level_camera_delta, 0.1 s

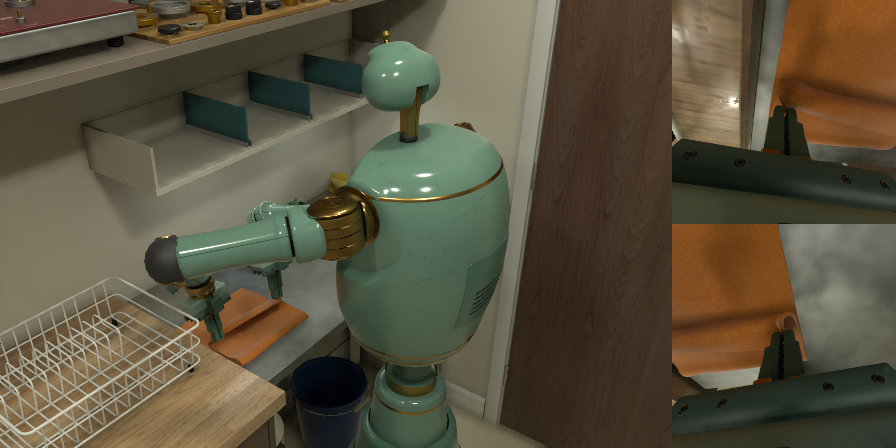R -166 1007 1470, 11 98 -19, 61 9 78, 3. L -296 1008 1298, 21 98 -6, 61 -8 79, 2. Base. Camera 1919, 0 48 88, 100 1 0

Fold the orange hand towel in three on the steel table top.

R507481497501499499497 L505480494499500500498
